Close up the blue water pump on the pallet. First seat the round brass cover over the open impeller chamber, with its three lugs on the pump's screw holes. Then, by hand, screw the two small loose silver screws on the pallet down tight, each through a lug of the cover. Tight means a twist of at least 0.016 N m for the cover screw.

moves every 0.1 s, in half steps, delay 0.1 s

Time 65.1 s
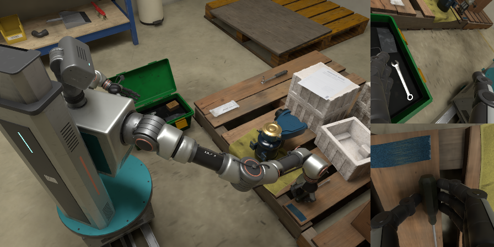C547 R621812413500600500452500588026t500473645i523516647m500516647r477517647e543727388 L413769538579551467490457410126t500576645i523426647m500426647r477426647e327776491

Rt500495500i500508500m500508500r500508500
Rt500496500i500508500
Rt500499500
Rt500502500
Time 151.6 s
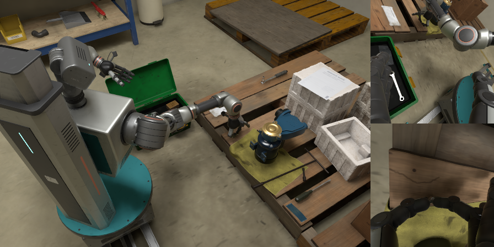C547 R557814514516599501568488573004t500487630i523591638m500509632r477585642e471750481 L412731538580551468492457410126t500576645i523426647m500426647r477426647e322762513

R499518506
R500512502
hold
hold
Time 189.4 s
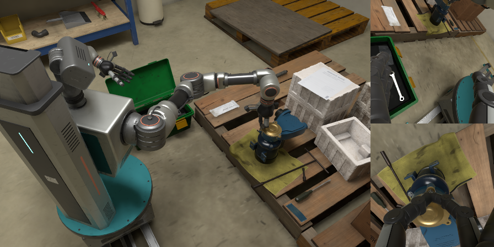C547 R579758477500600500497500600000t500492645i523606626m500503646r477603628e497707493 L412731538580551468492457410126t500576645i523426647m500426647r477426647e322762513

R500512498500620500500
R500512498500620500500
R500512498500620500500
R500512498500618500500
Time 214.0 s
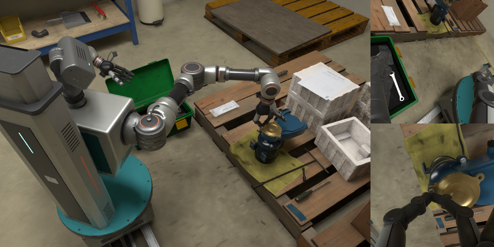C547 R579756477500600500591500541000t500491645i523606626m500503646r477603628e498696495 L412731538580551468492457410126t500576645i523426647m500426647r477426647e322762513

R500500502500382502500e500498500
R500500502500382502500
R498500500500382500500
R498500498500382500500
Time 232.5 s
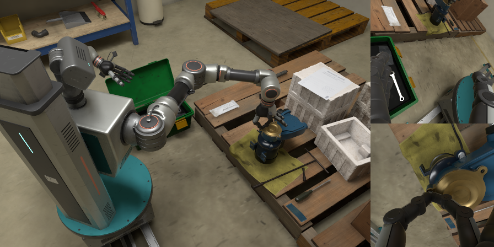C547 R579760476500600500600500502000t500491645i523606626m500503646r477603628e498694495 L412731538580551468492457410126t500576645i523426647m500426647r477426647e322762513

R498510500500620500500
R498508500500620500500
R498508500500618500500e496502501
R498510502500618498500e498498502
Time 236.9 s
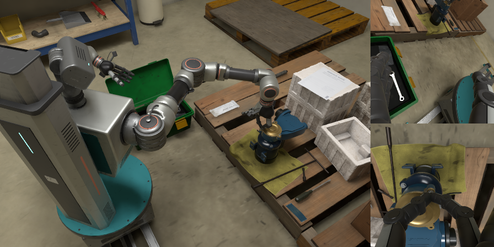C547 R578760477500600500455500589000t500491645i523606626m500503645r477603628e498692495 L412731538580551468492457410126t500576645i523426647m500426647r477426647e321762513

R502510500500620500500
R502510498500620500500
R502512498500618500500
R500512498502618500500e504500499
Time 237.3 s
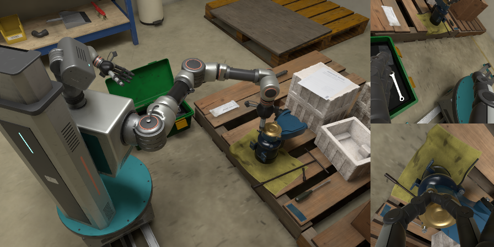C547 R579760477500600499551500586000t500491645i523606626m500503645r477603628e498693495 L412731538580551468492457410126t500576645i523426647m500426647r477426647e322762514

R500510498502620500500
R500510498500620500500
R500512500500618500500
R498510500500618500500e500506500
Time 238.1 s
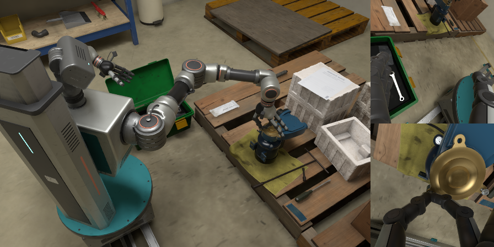C547 R579760476500600500572499431000t500491645i523606626m500503645r477603628e498693495 L412731538580551468492457410126t500576645i523426647m500426647r477426647e321761513

R498510502500618500500e496504501
R498510502500620500500e496504501
R498512502500620500500e496502501
R498510502502618500500e500506500
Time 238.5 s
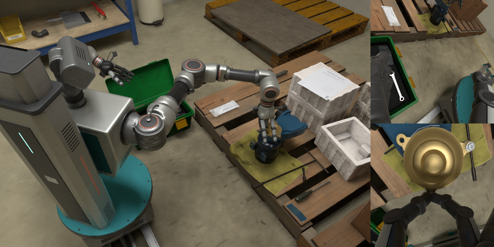C547 R579760476500600499503499400000t500491645i523606626m500503645r477603628e498693495 L412731538580551468492457410126t500576645i523426647m500426647r477426647e321761513

R498510502502618500500e500506500
R500510502500612500500e500504500
R500500502500570500500e496498501
R500492502500516500500
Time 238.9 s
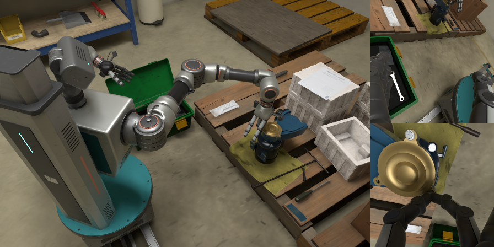C547 R578760476500600500425500434000t500491645i523606626m500503645r477603628e498693495 L412731538580551468492457410126t500576645i523426647m500426647r477426647e321761513

R500490502500454500500
R502492500500406500500e502492500
R502496498500386502500e506492497
R502496498500382502500
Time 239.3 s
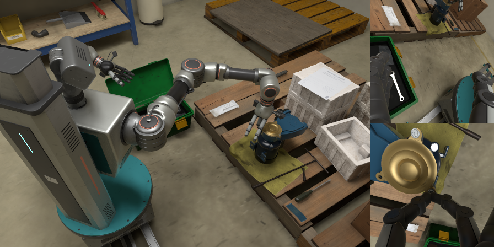C547 R578758476501600500445500417000t500491645i523606626m500503646r477603628e498692495 L412731538580551468492457410126t500576645i523426647m500426647r477426647e322762513

R502496500500382500500
R502498500500382500500e502496500
R502498500500382500500
R500498500500382500500e500496502
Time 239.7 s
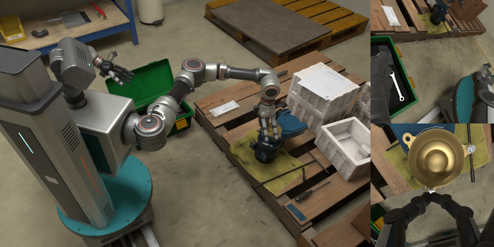C547 R579757476500600500531500405000t500491645i523606626m500503646r477603628e498691495 L412731538580551468492457410126t500576645i523426647m500426647r477426647e322762513

R500502502500382500500
R502500502500382500500e500496502
R502500502500384500500
R500500502500384500500e500494500 Le500500502
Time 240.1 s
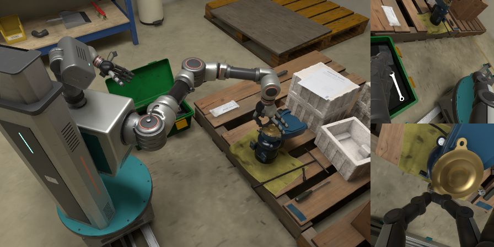C547 R579757476500600500594500465000t500491645i523606626m500503646r477603628e498690495 L412731538580551468492457410126t500576645i523426647m500426647r477426647e321761513

R500502502500382502500
R500500502500382502500e500496500
R500498502500382500500
R498500502500382500500e498494502 Le500498500
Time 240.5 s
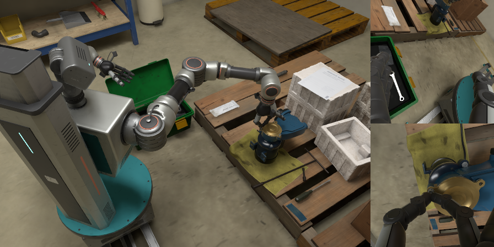C547 R579757477500600500586500551000t500491645i523606626m500503646r477603628e499690495 L412731538580551468492457410126t500576645i523426647m500426647r477426647e321761513

R498502500500382500500
R498500500500382500500e500494500
R498500500500382500500
R498500500498382500500e500494500
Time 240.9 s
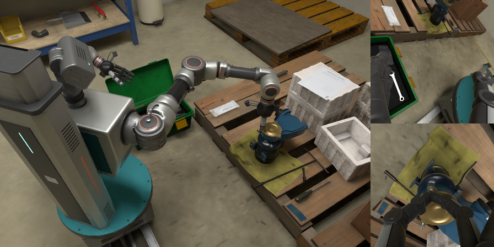C547 R579757477500600500514500599000t500491645i523606626m500503646r477603628e498689495 L412731538580551468492457410126t500576645i523426647m500426647r477426647e321761513

R498500500498382500500
R498498500500392500500
R500500500500432502500
hold
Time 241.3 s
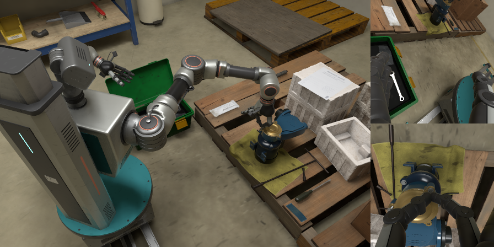C547 R578757477500600500433500574000t500491645i523606626m500503646r477603628e498688495 L412731538580551468492457410126t500576645i523426647m500426647r477426647e321762513

hold
hold
R500514498
R500528500500508500500
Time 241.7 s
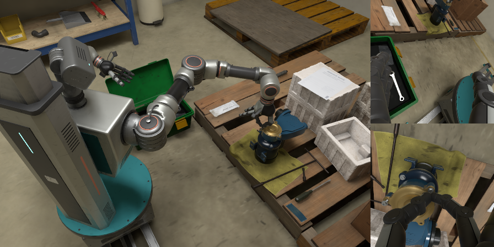C547 R578757477500600500426500567000t500491645i523606626m500503646r477603628e498688495 L412731538580551468492457410126t500576645i523426647m500426647r477426647e321762513

R500522500500550498500e500508500
R502510502500594498500e500500500
R502512500500614500500
R502512500500618500500
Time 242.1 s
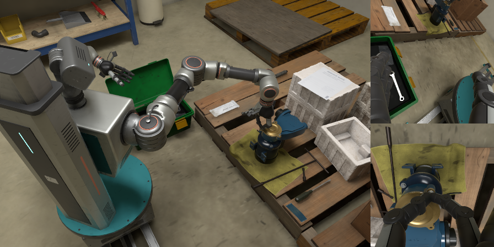C547 R578760477501600500454501589000t500491645i523606626m500503645r477603628e498689495 L412731538580551468492457410126t500576645i523426647m500426647r477426647e321762513

R502510500500620500500
R502510500502620500500e504504501
R502510498502620500500e504498499
R500510498500620500500e502502500
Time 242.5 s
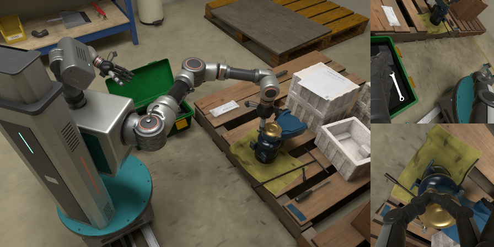C547 R579760477500600500541500591000t500491645i523606626m500502645r477603628e498691495 L412731538580551468492457410126t500576645i523426647m500426647r477426647e321762513

R500510500500618500500
R500510500500618500500
R500510498500620500500
R500510498500620500500e500502500
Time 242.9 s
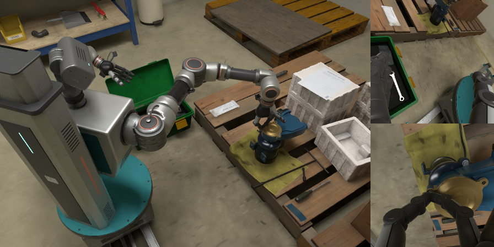C547 R579760476500600500597500525000t500491645i523606626m500502645r477603628e499691494 L412731538580551468492457410126t500576645i523426647m500426647r477426647e321762513

R498510500500618500500
R498510500500618500500
R498510500500618500500e500504500
R498510500500618498500e498500502
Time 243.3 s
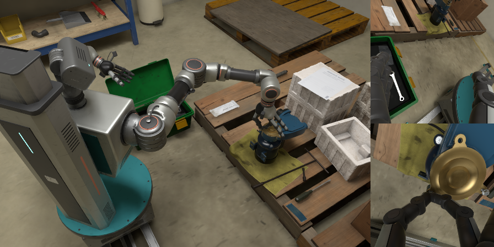C547 R579760476500600499573500431000t500491645i523606626m500502645r477603628e499692494 L412731538580551468492457410126t500576645i523426647m500426647r477426647e321761513

R498510502500620498500e498502502
R498510502500620500500
R498510502502620500500
R498512502502618500500
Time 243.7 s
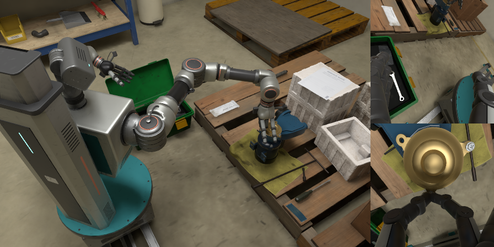C547 R579760476500600499503499400000t500491645i523606626m500502645r477603628e498692495 L412731538580551468492457410126t500576645i523426647m500426647r477426647e321762514

R498512502500618500500e496504501
R497510504500612500500e496498501
R499500504500570500500
R500492502500516502500
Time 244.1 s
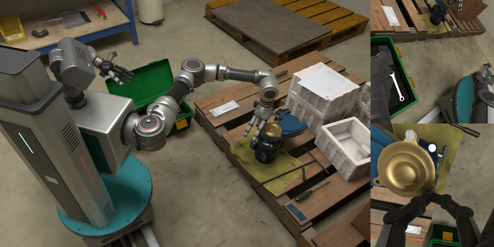C547 R578760476501600500421500439000t500491645i523606626m500502645r477603628e498692495 L412731538580551468492457410126t500576645i523426647m500426647r477426647e321761513

R500490500500454500500
R502492498500406500500
R502496500500386500500e502494500
R502496500500382502500
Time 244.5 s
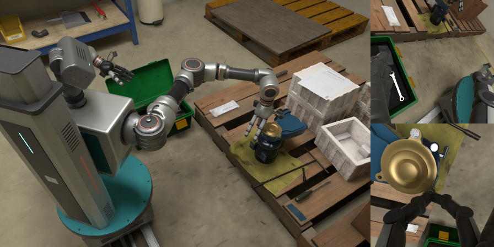C547 R578758476500600499445500417000t500491645i523606626m500503646r477603628e498692495 L412731538580551468492457410126t500576645i523426647m500426647r477426647e321761513

R502494498500382500500
R502498498500382500500e502494500
R502500500500382502500
R502498502500382500500e502492498 Le500500500
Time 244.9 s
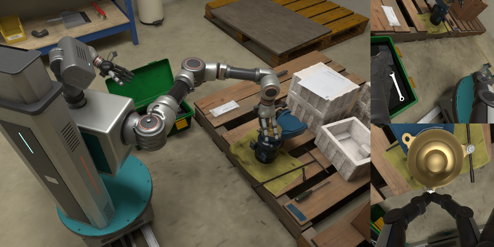C547 R579757476500600500541500409000t500491645i523606626m500503646r477603628e498690495 L412731538580551468492457410126t500576645i523426647m500426647r477426647e321761513

R502500502500384500500
R500498502500384500500
R500500502500382500500e502494500 Le500500502
R500500502500382500500
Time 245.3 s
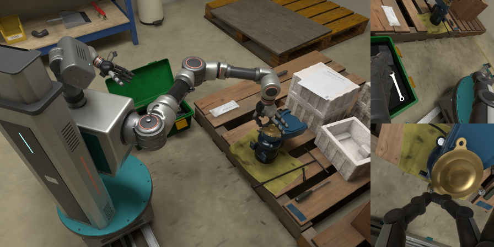C547 R579757476500600500593500464000t500491645i523606626m500503646r477603628e498690495 L412731538580551468492457410126t500576645i523426647m500426647r477426647e321761513

R500500502500382502500e502490498
R500502502500382502500
R500500502500382500500
R498500502500382500500e496494501
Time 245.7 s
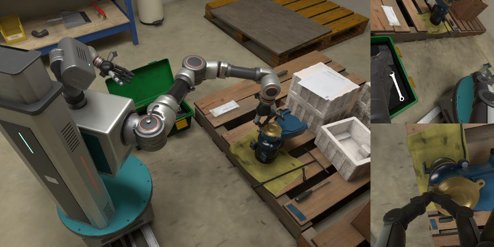C547 R579757477500600500586500551000t500491645i523606626m500503646r477603628e499688494 L412731538580551468492457410126t500576645i523426647m500426647r477426647e321762514

R498500502498382500500
R500500500500382500500
R498500500500382502500e498490500
R498500500500384502500
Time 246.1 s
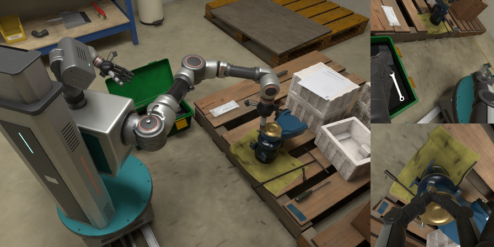C547 R579757477500600500514500599000t500491645i523606626m500503646r477603628e498687495 L412731538580551468492457410126t500576645i523426647m500426647r477426647e321762514

R498500500500384500500
R498502498500390500500e500494500
R498500500498432500500
R500500500500476500500
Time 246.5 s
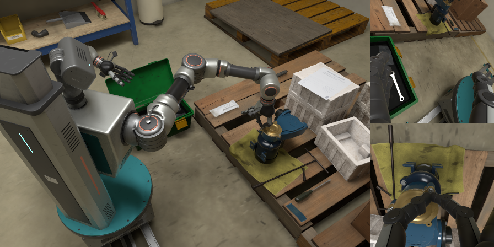C547 R578757477500600500433500574000t500491645i523606626m500503646r477603628e498686495 L412731538580551468492457410126t500576645i523426647m500426647r477426647e321762514

R500502500500496500500
hold
R500502500
R500516500
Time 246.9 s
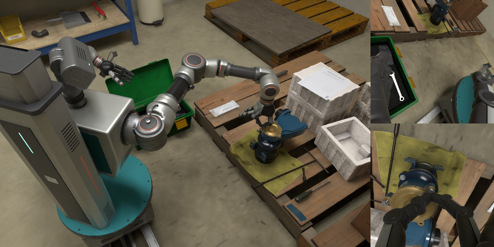C547 R578757477500600500425500567000t500491645i523606626m500503646r477603628e498685495 L412731538580551468492457410126t500576645i523426647m500426647r477426647e321761513

R500530500500508500500
R502524500500550500500
R502516500500594500500e500510500
R502516500500616500500e504508499
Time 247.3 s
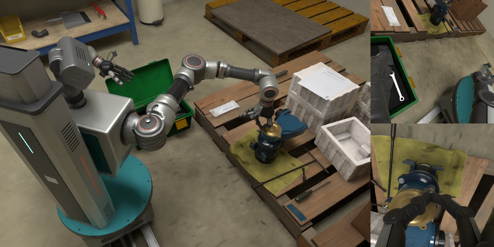C547 R578760477500600500437501578000t500491645i523606626m500502645r477603628e498688495 L412731538580551468492457410126t500576645i523426647m500426647r477426647e321761513

R502516500500620500500e500510500
R502516500500620500500e504512499
R502514500502618500500e504512499
R502514500502618500500e504512499
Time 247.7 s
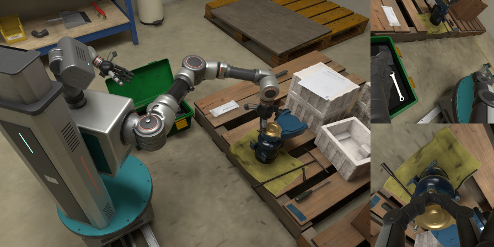C547 R579760477500600499531501595000t500490645i523606626m500502644r477603628e499689494 L412731538580551468492457410126t500576645i523426647m500426647r477426647e321762513

R502514500500620500500e500510500
R502514498500620500500e500512502
R502512498500610500500e500508500
R500502500500568500500
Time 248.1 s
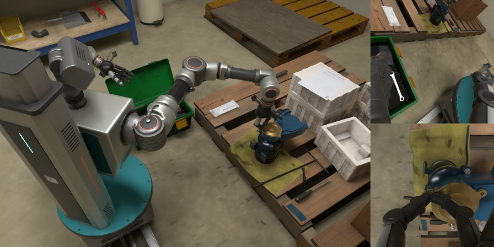C547 R579760477500600500589500546000t500490645i523606626m500502644r477603628e499690494 L412731538580551468492457410126t500576645i523426647m500426647r477426647e321762513

R500492500500518500500
R500490502500456500500
R500492502500406500500
R500494502500386500500e500490500
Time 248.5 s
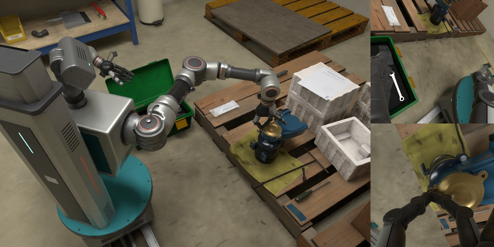C547 R579759477500600500595500532000t500491645i523606626m500503646r477603628e499689494 L412731538580551468492457410126t500576645i523426647m500426647r477426647e321761513

R498496502500382500500
R498496502500382500500e500490500
R498498500498382502500
R498498500500382502500e502492498
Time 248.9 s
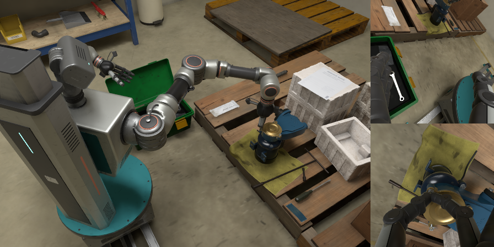C547 R579758477501600500536500593000t500491645i523606626m500503646r477603628e498687495 L412731538580551468492457410126t500576645i523426647m500426647r477426647e321761513

R498498500500382500500
R498498500500382500500e498486500
R498500500500390500500
R500502498500432500500
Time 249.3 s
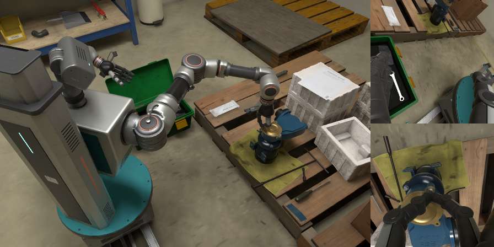C547 R578757477500600500440500580000t500491645i523606626m500503646r477603628e498685494 L412731538580551468492457410126t500576645i523426647m500426647r477426647e321761513

R500500500498476500500
hold
hold
R500518500
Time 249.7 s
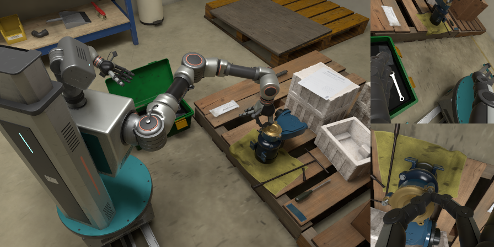C547 R578757477500600499425501566000t500491645i523606626m500503646r477603628e498685495 L412731538580551468492457410126t500576645i523426647m500426647r477426647e321761513

R500532500500510500500
R500524500500550500500
R502516500502594500500e504510499
R502516500502616500500e504508499
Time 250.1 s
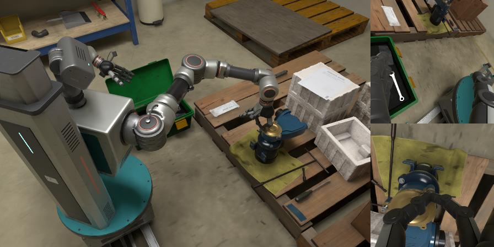C547 R578760477501600499445501583000t500491645i523606626m500502645r477603628e498687495 L412731538580551468492457410126t500576645i523426647m500426647r477426647e321761513

R504516501500620500500e504512499
R504516501500618500500e500512500
R502514500500618500500e504510499
R502514500502620500500e504510499
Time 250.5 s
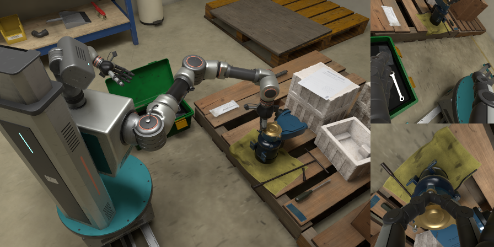C547 R579760477501600499519501598000t500490645i523606626m500501644r477603628e499688494 L412731538580551468492457410126t500576645i523426647m500426647r477426647e321761513

R502514500502620500500e504514499
R502514498500620500500e500512500
R500512498500610500500e500506500
R500502498500568500500
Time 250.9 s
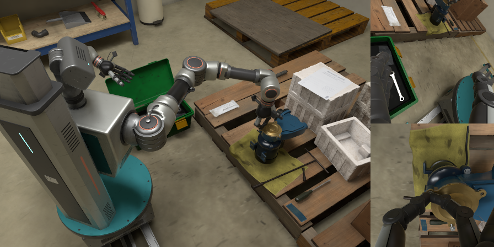C547 R579760477500600499593500536000t500490645i523606626m500501644r477603628e499689494 L412731538580551468492457410126t500576645i523426647m500426647r477426647e321761513

R500492500500518500500
R500490502500456500500
R500492502500406500500
R500496502500386500500e500492500
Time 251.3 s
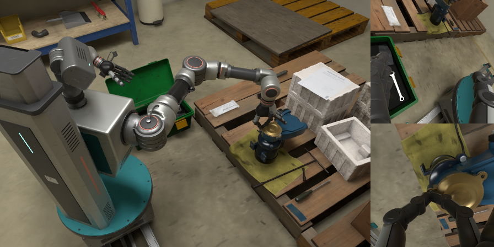C547 R579758477500600500591500541000t500491645i523606626m500503646r477603628e499688494 L412731538580551468492457410126t500576645i523426647m500426647r477426647e321761513

R498496502500382500500
R498494502500382500500e500490500
R498498502498382502500e498488500
R498498500498382502500
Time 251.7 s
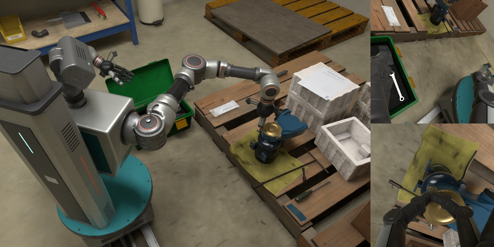C547 R579758477500600500536500593000t500491645i523606626m500503646r477603628e498687495 L412731538580551468492457410126t500576645i523426647m500426647r477426647e321761513

R498498500500382500500
R498500500500382500500e498486500
R496502499500390500500
R498500498500432500500
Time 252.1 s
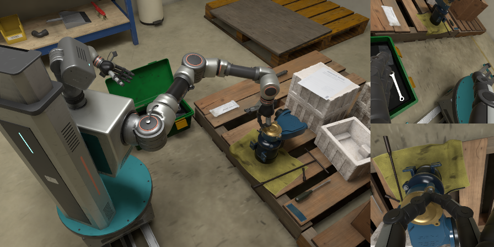C547 R578757477500600500449500586000t500491645i523606626m500503646r477603628e498684494 L412731538580551468492457410126t500576645i523426647m500426647r477426647e321762514

hold
hold
hold
R500520500
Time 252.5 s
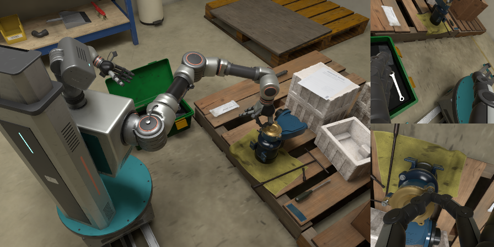C547 R578757477500600500426500567000t500491645i523606626m500503646r477603628e498684494 L412731538580551468492457410126t500576645i523426647m500426647r477426647e321762514

R500538500500508500500
R502530500500548500500
R502522502500594500500
R502522502500616502500e504512499
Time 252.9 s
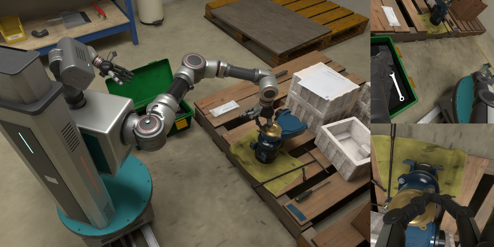C547 R578760477501600500437501578000t500490645i523606626m500502644r477603628e498686495 L411731538580551468492457410126t500576645i523426647m500426647r477426647e321762514

R504520501502620502500e504512499
R504520501502620500500e504514499
R502520500500618500500e500512500
R502520500500618500500e500512500
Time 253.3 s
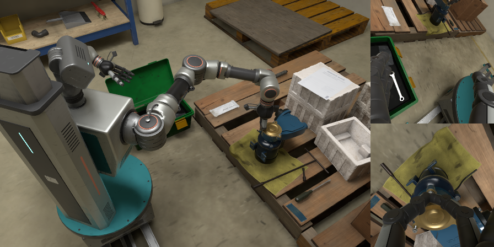C547 R579760477500600499531500595000t500490645i523606626m500501644r477603628e499688494 L412731538580551468492457410126t500576645i523426647m500426647r477426647e321761513

R502516500502612500500e500510500
R500504500502570500500
R500490500500516500500
R500488502500454500500
